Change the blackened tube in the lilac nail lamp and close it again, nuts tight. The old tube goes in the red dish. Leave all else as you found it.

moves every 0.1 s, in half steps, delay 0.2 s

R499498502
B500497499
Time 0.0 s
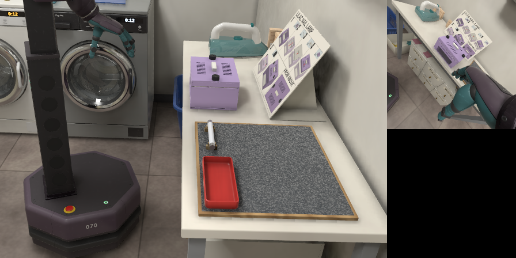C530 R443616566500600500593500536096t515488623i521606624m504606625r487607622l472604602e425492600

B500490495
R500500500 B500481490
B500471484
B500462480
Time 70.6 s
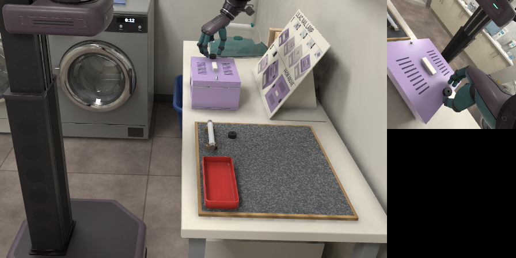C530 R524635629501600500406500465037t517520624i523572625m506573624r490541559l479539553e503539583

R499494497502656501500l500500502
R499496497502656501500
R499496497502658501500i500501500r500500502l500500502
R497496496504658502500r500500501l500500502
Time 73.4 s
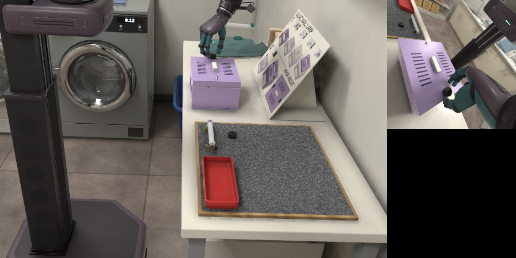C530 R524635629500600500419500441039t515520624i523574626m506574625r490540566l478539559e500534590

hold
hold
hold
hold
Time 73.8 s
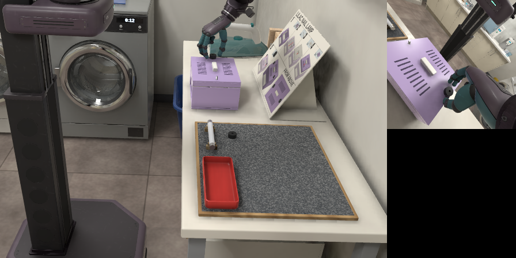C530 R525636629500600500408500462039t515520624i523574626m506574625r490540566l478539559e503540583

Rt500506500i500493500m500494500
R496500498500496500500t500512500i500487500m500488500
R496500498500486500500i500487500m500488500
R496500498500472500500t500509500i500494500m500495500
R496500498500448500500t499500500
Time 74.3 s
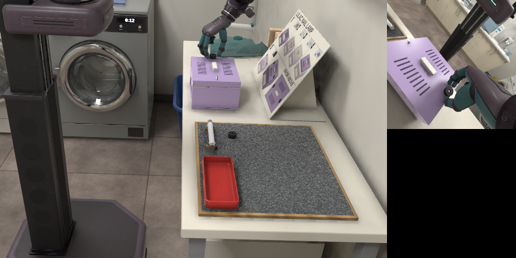C530 R525636629500600500408500462028t515525624i523568626m506568625r490540566l478539559e503540583

R498502499500424500500t500508497i499495498m500497498r500500499
R496502498500394500500t501516495i499491497m500493497r500500497l501500498
R498502499500370500500t501522493i499489496m500491496
R498500499498356499500r500500497l501501497
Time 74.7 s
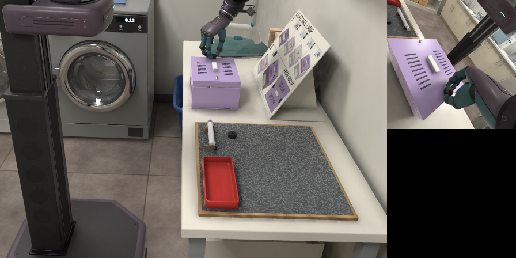C530 R525636629500600500420500441020t516528625i524563626m506563625r490540566l478539559e502539586

R496500498498348499500t501521493i498489497m500491497r500500497
R498498499498346499500r500500497l501500498
R498498499500346500500r500500497l500500498
R498498499500346500500
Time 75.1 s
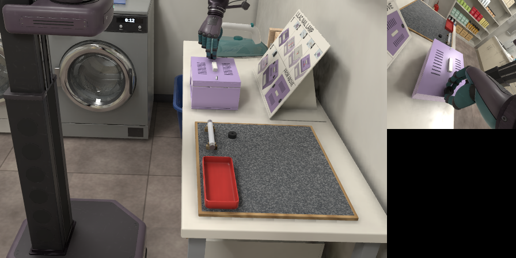C530 R525636629500600500482500402017t516529624i524562625m506562624r490540562l479540556e499532592

R498498499500346500500i498489496r500501497l500500498
R498498499498346499500
R496498498500346500500l500501498
R496498498500346500500
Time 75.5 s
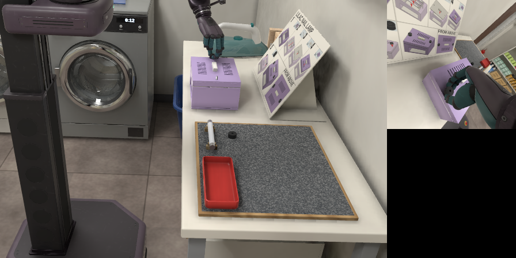C530 R525636629500600500564500423017t515529624i524561626m506562625r491540559l479540554e497520589

R496498498500346500500i498491497r499501499
R495498497501346498500
R495498497503346499500t503522493r499501499l500501499e510492383
R495498497502348501500
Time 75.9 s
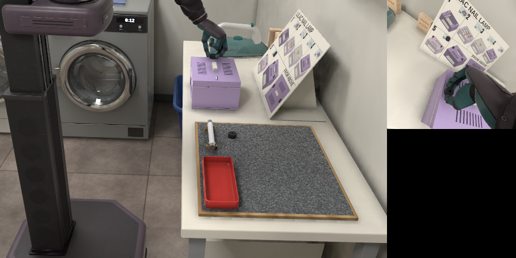C530 R525636629500600500600500499017t515528624i524560625m506561625r490541557l479541552e495510579

R495498497500348500500
R496498495500346500500r500502499
R497498496501346498500e522578394
R498498495503346499500
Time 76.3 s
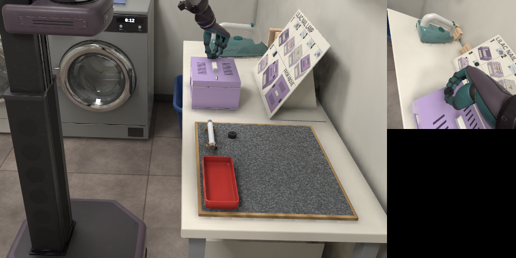C530 R525636630499600500566500575017t515528624i523561625m506561625r490542556l478542551e496510561

R498500495502346501500
R499500497502348501500
R499500497501348503500
R499498497499348502500
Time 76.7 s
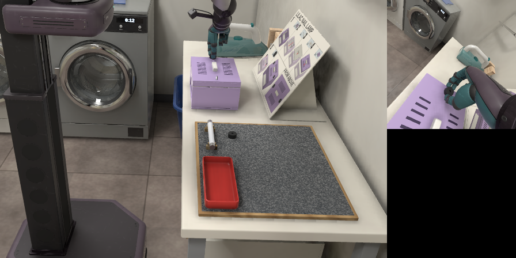C530 R525636629501600500484501599017t515528624i523561625m506561625r490543556l478542551e500523549

R499498497499346502500
R498498499499346502500
R498498499499348502500
R498498499497348501500
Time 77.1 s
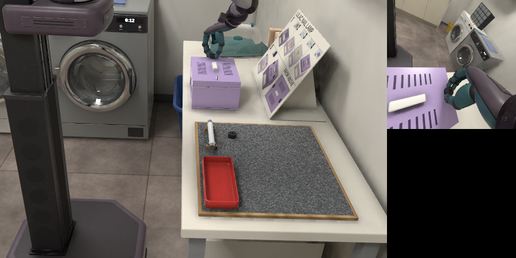C530 R525636629501600500415501552017t516529624i523561625m506561625r490543556l478542551e505535560

R498500499497350501500
R498500499497368501500
R497498501497392501500
R498494499498430499500
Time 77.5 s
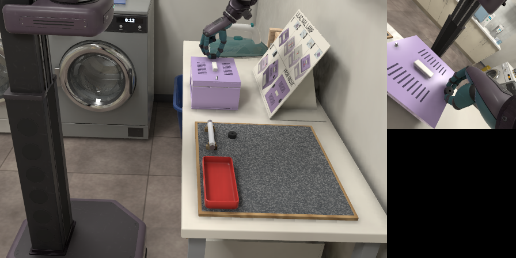C530 R525636629500600501405501469017t515529624i523561625m506561625r490543556l478542551e504540580

R498490499
R498482499
R498474499500496500500
R498464499
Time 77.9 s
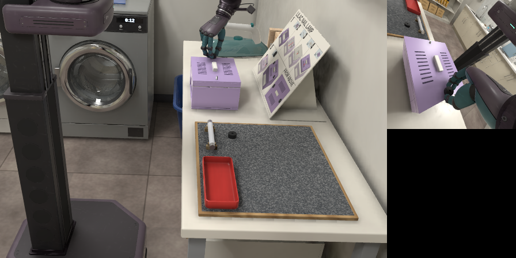C530 R525636629500600500430500429017t515529624i523561625m506561625r490543556l478542551e502538588

R498456499
R498456499
R496462498
R496474498
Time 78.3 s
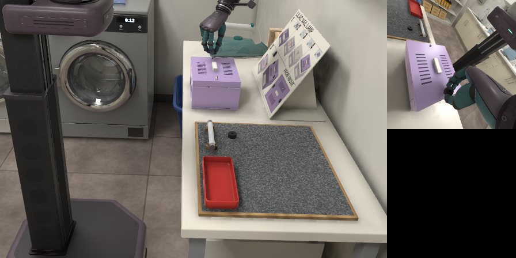C530 R525631629500600500431500427017t515529624i523561625m506561625r490543556l478542551e501535588

hold
hold
hold
hold
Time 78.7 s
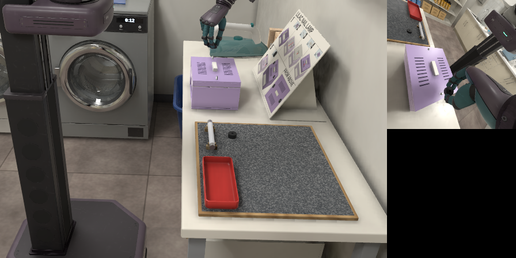C530 R525626629500600500431500427017t515529624i523561625m506561625r490543556l478542551e501531587

R498498490500510500500
R501498480500522500500
R506498460500544500500
R509498441500568500500
R513498416500594500500
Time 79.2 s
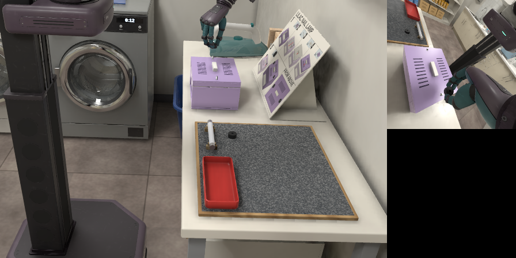C530 R525626628500600500428500431017t515529624i523561625m506561625r490543556l478542551e501531586

R512498400500616500500
R515496388500630500500
R513496382502638501500
R514498380502642501500
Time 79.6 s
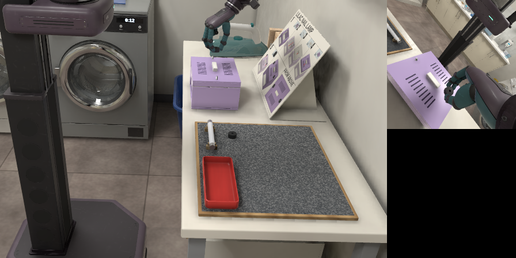C530 R527626617500600499405500470017t515529624i523561625m506561625r490543556l478542551e503530571

R514500380502644501500e454466323
R517500380500644500500
R519500379500644500500
R520500377501644498500
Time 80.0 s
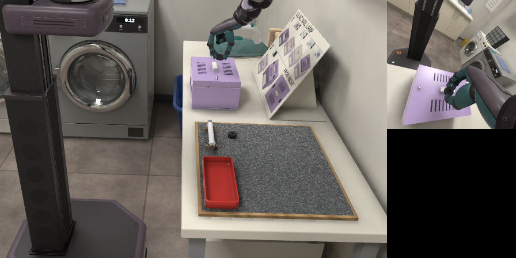C530 R529626598500600500411500546017t515529624i523561625m506561625r490543556l478542551e499524544

R518502376503642499500
R516510381503642499500
R516520389501642498500
R515536399500642500500
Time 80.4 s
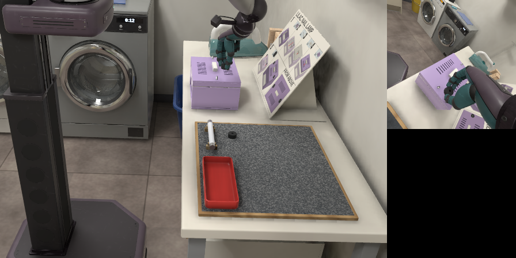C530 R533626578500600500472500596017t515529624i523561625m506561625r490543556l478542551e486516520

R513550407500644500500
R511568415500644500500
R508582421498642499500
R507590427498634499500e497582455
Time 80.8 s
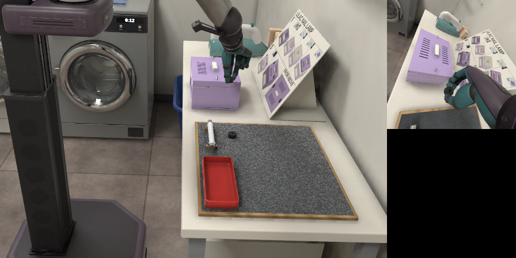C530 R535631562499600501550500586017t515529624i523561625m506561625r490543556l478542551e475513508

R506590433496622498500e506600460
R503590452497592501500e512606470
R500584470497558501500
R500572487498528499500
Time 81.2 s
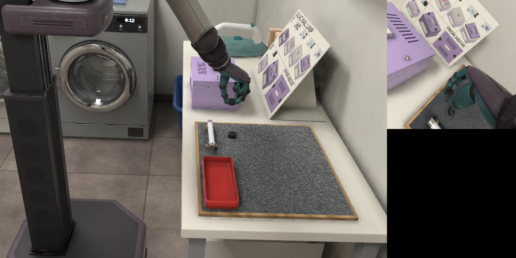C530 R538645549500600501596500527017t515529624i523561625m506561625r490543556l478542551e473524501

R499556497
R500540500498504499500
R498528504
R499518502498500499500
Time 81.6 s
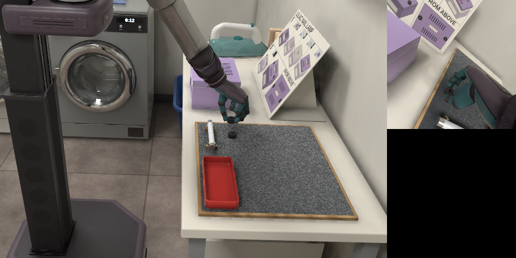C530 R538657545500600501600500502017t515529624i523561625m506561625r490543556l478542551e474538498

R499512502
R497506501
hold
hold
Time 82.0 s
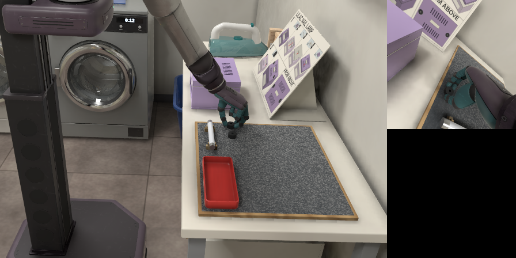C530 R538661545500600500600500501017t515529624i523561625m506561625r490543556l478542551e475542498

hold
hold
R498500504
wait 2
Rt501511497i500495498m500496498
Rt500501500i500500501m500499500
Rt500498500i500502500m500502500
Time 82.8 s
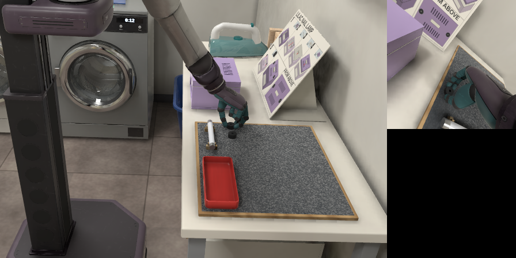C530 R538662545500600500600500501017t515529624i523561625m506561625r490543556l478542551e475542498

Rt500496500i499504500m500504500
Rt500491500i500511499m500511500r500499502l500499501
Rt500491500i500511499m500511500r500496504l501497503
Rt500496500i500507500m500507500r500499505l500499504
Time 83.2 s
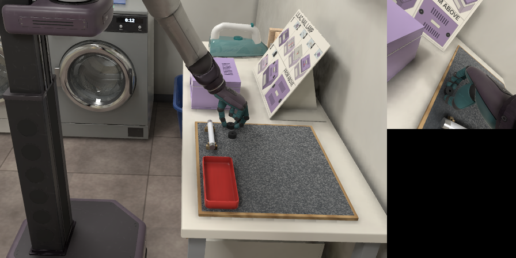C530 R538662546500600500600500501022t515526624i524564626m506564625r490543556l478542551e475542498

Rm500502500r500499503l500499503
R497492501i500499500r500501505l500501504
R499482502m500499500l501499504
R500460500l501499504
